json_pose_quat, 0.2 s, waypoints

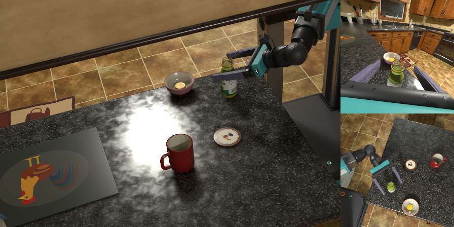R 298 -551 117, -60 -71 -37, -77 64 0, 121. Camera 1823 -1026 1283, -75 13 -65, 26 96 -11
{"arm": {"position": [0.298, -0.551, 0.117], "rotation": [0.507, 0.350, -0.751, 0.235], "gripper": 0.121}}

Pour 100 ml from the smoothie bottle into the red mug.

{"arm": {"position": [0.296, -0.549, 0.077], "rotation": [0.506, 0.351, -0.752, 0.235]}}
